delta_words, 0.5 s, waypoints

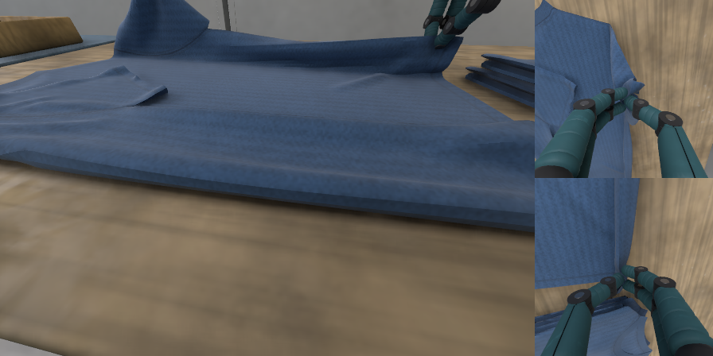R 254 33 330, 3 99 15, 16 -15 98, 0, tips 0 -8 146, 12 5 147, -12 4 147. L -219 -40 457, 1 100 6, 36 -6 93, 0, tips 0 9 145, 12 -3 147, -12 -4 146. Base. Head 22 45. Camera 94, 0 71 71, 100 0 0

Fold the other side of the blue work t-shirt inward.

R left 3 up 9 near 17 tipaway 4 tipright 1 open 1t500522488i500482491m500482491 L left 7 up 34 near 51 tipaway 2 ccw 9 tipright 1 open 1t500479488i500518491m500516491 B500500500
